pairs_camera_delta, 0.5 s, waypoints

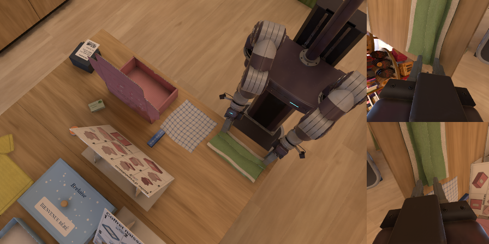R 208 32 1410, -31 81 50, -50 30 -81, 28. L 394 180 1361, -53 64 56, 43 -36 83, 30. Base. Camera 1355, 4 -37 -93

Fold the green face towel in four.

R: position x=+2 y=+17 z=-9 rotation rx=+12.8 ry=+6.5 rz=-1.7 grip=+23 | L: position x=-16 y=-1 z=-6 rotation rx=+9.0 ry=+10.5 rz=-3.7 grip=+21 | base forward=+0 left=+0 turn_left=+0.0
